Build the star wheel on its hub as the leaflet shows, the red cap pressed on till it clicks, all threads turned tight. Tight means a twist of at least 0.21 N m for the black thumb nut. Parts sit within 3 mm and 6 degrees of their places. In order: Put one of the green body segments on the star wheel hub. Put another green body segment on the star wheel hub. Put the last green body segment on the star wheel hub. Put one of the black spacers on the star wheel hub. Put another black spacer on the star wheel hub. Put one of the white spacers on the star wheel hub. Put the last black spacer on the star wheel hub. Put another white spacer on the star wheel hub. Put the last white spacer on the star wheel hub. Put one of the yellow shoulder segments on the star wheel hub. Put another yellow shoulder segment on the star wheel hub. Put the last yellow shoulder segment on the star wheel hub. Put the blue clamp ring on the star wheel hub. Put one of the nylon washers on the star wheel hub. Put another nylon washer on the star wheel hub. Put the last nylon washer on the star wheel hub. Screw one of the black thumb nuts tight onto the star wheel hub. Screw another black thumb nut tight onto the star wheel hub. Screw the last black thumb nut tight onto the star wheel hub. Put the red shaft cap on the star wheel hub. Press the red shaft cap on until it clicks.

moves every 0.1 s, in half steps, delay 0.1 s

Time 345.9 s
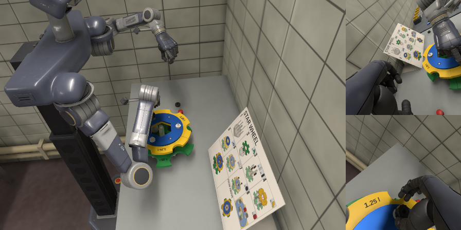C544 R454701461500600501485499599039t512522625i525575625m508576625r490543556l479542550e450688369 L478666510511598482450521584022t516479606i517427608m506456574r490460566l478461560e398647576

R499500542501480502500
R523500531500478500500
R538500514502480499500
R541502490502480499500
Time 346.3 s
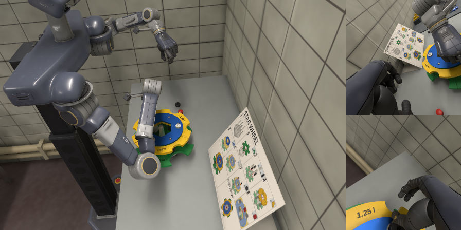C544 R454701468499600500469499595028t521532624i525575625m508576625r490543556l479542550e458686375 L478666510511598482450521584022t516479606i517427608m506456574r490460566l478461560e398647576

R531502467502478499500
R508502454500478500500
R483502452500480500500
R462502465500478500500
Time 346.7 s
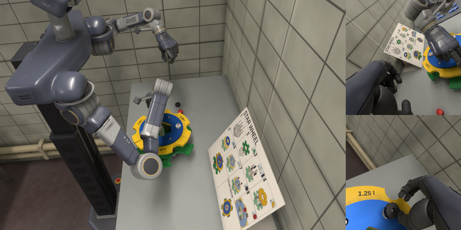C544 R459702463499600501456499590028t510533623i525575625m508576625r490543556l479542550e459683373 L479666510511598482450521584022t516479606i517427608m506456574r490460566l478461560e398646576

R450500485500478500500
R452500510500478500500
R464500529500478500500
R489500538500480500500
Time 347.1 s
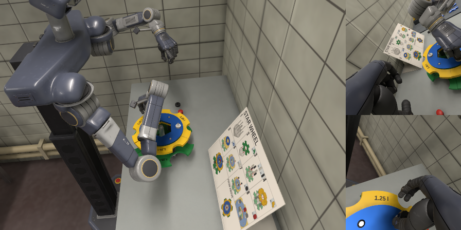C544 R451702461499600501442499581040t516521625i525575625m508576625r490543556l479542550e458684373 L478666510511598482450521584022t516479606i517427608m506456574r490460566l478461560e398647576

R513500537500480500500
R531500522501480502500e534474526
R542502501500478500500
R537502476502478499500
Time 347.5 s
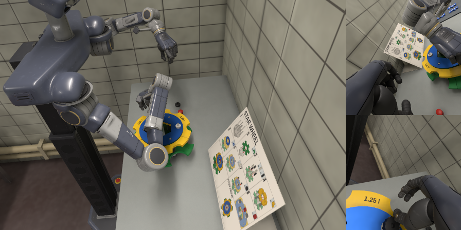C544 R453701467498600500430499572025t518536623i525575625m508576625r490543556l479542550e465680380 L478666511511598482450521584022t516479606i517427608m506456574r490460566l478461560e398646576

R522504457502480499500
R496502450500480500500
R473500455498478501500
R456500474498478501500
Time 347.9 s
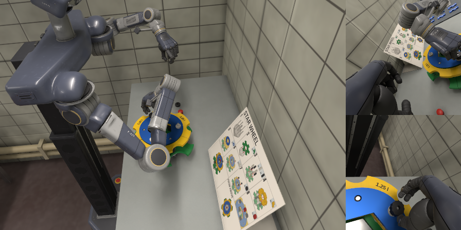C544 R457702460499600501420499560034t509527624i525575625m508576625r490543556l479542550e466678378 L479666510511598482450521584022t516479606i517427608m506456574r490460566l478461560e398646576

R450500497500480500500
R458500520500478500500
R473498535500478500500
R481492536501478502500
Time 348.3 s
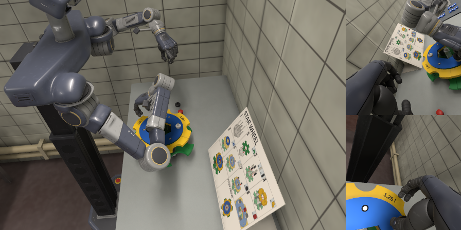C544 R449702460499600499412500547044t521517626i525575625m508576625r490543556l479542550e467678380 L478666510511598482450521584022t516479606i517427608m506456574r490460566l478461560e398647576

R485484532503478501500
R492474520503478501500
R504472507503478501500e525470520
R533480488500478500500i499500500e524462501
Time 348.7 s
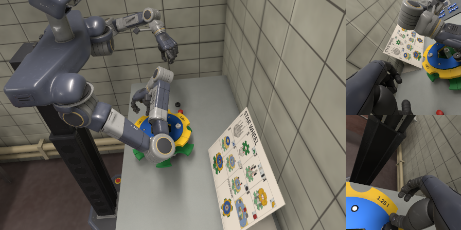C544 R447698464498600500406499533034t519526625i525575625m508576625r490543556l479542550e471675387 L478666510511598482450521584022t516479606i517427608m506456574r490460566l478461560e398647576

R552492470500480500500i498501500m498501500e524456482
R548500471500488500500i497501500m497501500e517466482
R532506479
R513514491i498501500
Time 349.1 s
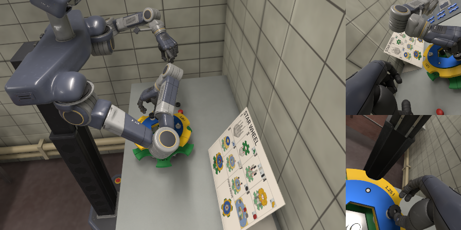C544 R457697460498600500402498522033t515529624i523576625m505576625r490543556l479542550e476667386 L479666510511598482450521584022t516479606i517427608m506456574r490460566l478461560e398647576

R500522500
R494524502m499500501
R493520500
R494510499
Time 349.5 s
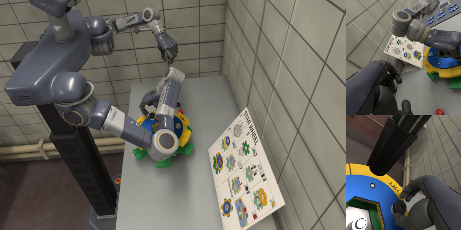C544 R458702459499600499402499522033t515528624i521576625m504577625r490543556l479542550e475669385 L478666510511598482450521584022t516479606i517427608m506456574r490460566l478461560e398647576

R496502498
R496500498
hold
hold
hold
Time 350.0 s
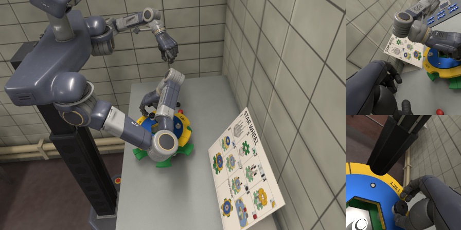C544 R457702459499600499403499522034t515527624i521576625m504577626r490543556l479542550e474670385 L479666510511598482450521584022t516479606i517427608m506456574r490460566l478461560e398647576

hold
R497500495
hold
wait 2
R496498501t501499500i503496500m502494500r500497510l500497509
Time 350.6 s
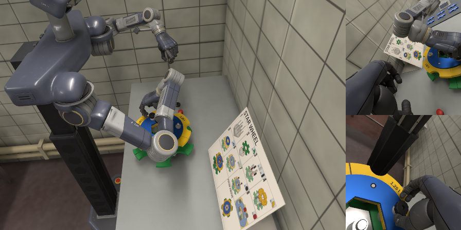C544 R457703459499600499403499522034t514527624i521576625m504577626r490543556l479542550e474670385 L479666510511598482450521584022t516479606i517427608m506456574r490460566l478461560e398647576

R494498502
Ri502496500m502494500
Ri500495500m501494500
Rt500501500i500495500m500494500
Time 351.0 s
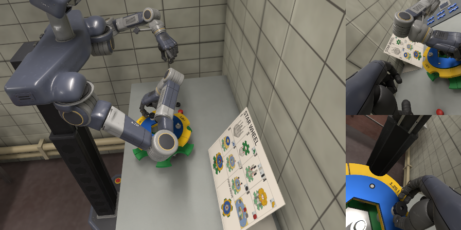C544 R457702460499600499403499522031t515525625i524572625m506570626r490540565l478539559e474670385 L479666510511598482450521584022t516479606i517427608m506456574r490460566l478461560e398647576

Ri500495500m500494500
Ri500495500m500494500
Ri500495500m500494499
Ri500495500m500499499
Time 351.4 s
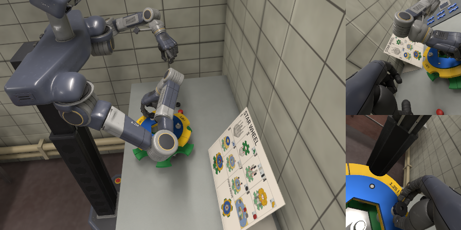C544 R457702460499600499403499522026t515525625i524566625m506564626r490540566l478539559e474670385 L479666510511598482450521584022t516479606i517427608m506456574r490460566l478461560e398647576

Ri500495500
Rt500509498i499497499m500495498
R501500497500506500500t502524493i498491497m499487495r500500498l501501498
R499500498500542500500t503531489i498487495m499483493r500500497
R499500498499582498500i498486495l501500497e460530435
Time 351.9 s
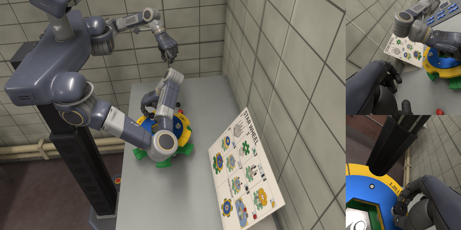C544 R457702460498600499403499524022t515526625i524563626m506563626r490540565l479539559e474670385 L479666510511598482450521584022t516479606i517427608m506456574r490460566l478461560e398647576

R499498498499602498500t505532487i497484494m500483492r500500497l500500498
R499498498499604498500t509535485i496483493m499481491r500500497l500500498
R499498498499604498500t513538482i496482492m498479489l500500498
R500498500499606498500t516538483m498478489r500500497l501501498e438540460
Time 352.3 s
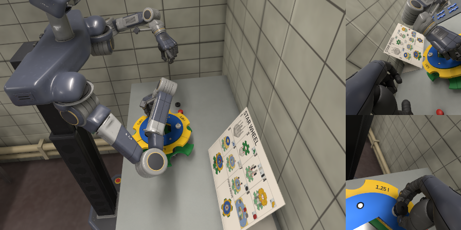C544 R457703460499600499440500580018t507529623i524561625m507563626r490540561l479540556e463678371 L478666510511598482450521584022t516479606i517427608m506456574r490460566l478461560e398646576

R500498500500606500500i497481492m503480490l500501498
R496496501500596500500i497479491m504486493r500501497l500501498
R492496498500560500500
Rt515536483i496479491r500501498l500501498
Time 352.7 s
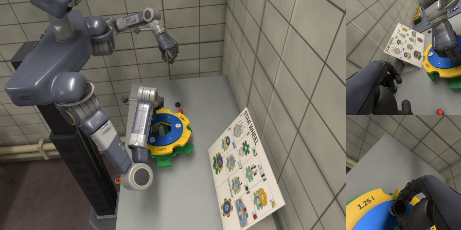C544 R459703460499600500513500599015t509530623i525563625m508558624r490541558l479541553e450687366 L479666510511598482450521584022t516479606i517427608m506456574r490460566l478461560e398647576

Ri495478491m500489495
hold
R486496500498506501500t517535483i494477490m501491495r499501499
R486498500497544502500
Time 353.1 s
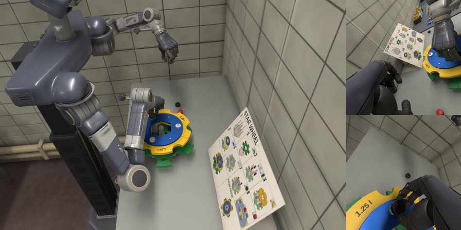C544 R459703460499600501523500597012t509532623i526563625m504554623r490541557l478542551e448688366 L479666510511598482450521584022t516479606i517427608m506456574r490460566l478461560e398647576

R486498500498578501500t518535483r500502499
R482496502500560500500t519534483i497476489m501496498
hold
R484496505498502501500t511536483i496477492m500487494
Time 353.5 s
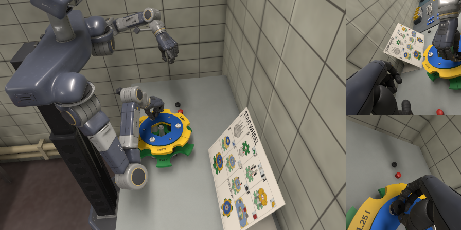C544 R459703459500600501559500581009t508534622i524563625m505552622r490543556l478542551e444694372 L479666510511598482450521584022t516479606i517427608m506456574r490460566l478461560e398647576

hold
R483496507t512533485i495480493
R484488505t513520492i499485495m500497497r500499502l500499501
R484480505t510497501i501501498m501512501r500499504l500499503
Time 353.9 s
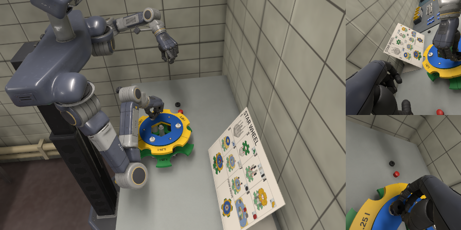C544 R459702459500600500561500579003t504539621i523563626m504550622r490543556l478542551e444694372 L479666510511598482450521584022t516479606i517427608m506456574r490460566l478461560e398647576

R484470505t507480503i500512499m501523502r500497508l501497506
R484468505t510477503i500514499m501521503r500499505l501498507
R491484501t507481502i500512501m502517502
Rt503493501i500504501m501507501r500500502
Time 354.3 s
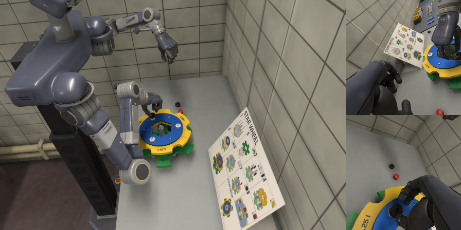C544 R457697460499600501560500580033t512524624i524572625m505570624r490541563l479539557e448693376 L478666510511598482450521584022t516479606i517427608m506456574r490460566l478461560e398647576

Rt501499500
R501502497498492501500i500499500r500500502
R499500498498452501500t500501500m500499500r500500502
R496500498500412500500
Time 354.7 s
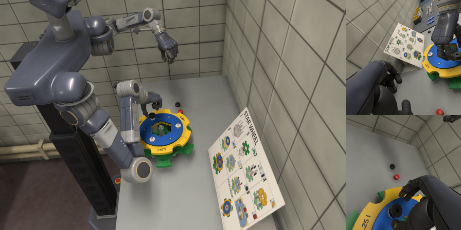C544 R457697460499600500558501581045t515517624i524576626m506577625r490541564l479539559e450692376 L479666510511598482450521584022t516479606i517427608m506456574r490460566l478461560e398647576

R498500497503394501500
R498498497504390502500
R498498497504388502500
R497498499503388501500
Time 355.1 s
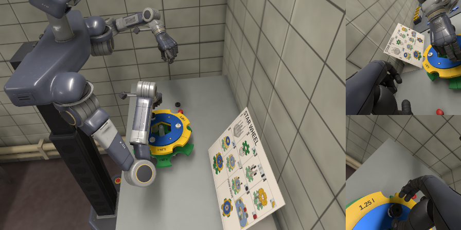C544 R457697460499600499489501599044t515517624i524576626m506576625r490541566l479539559e456684369 L478666510511598482450521584022t516479606i517427608m506456574r490460566l478461560e398647576

R497498499503388501500
R497500499501396502500
R497510499501436502500
R496520498
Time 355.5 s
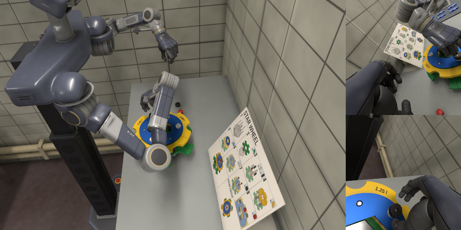C544 R457697460499600499419500559044t515517624i524576626m506576625r490541566l479539559e469675378 L479666510511598482450521584022t516479606i517427608m506456574r490460566l478461560e398647576

R497524495
R497522495502500499500
R498514497
hold
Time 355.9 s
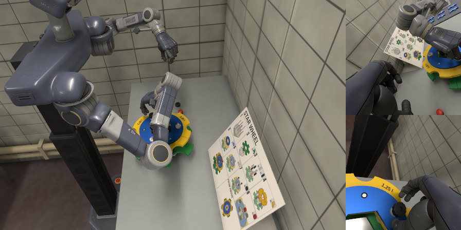C544 R457702460498600500414499551044t515517624i524576626m506576625r490541566l479539559e468676379 L478666510511598482450521584022t516479606i517427608m506456574r490460566l478461560e398647576

hold
hold
Rt500504500i500495500m500496500
Rt500505500i500494500m500495500
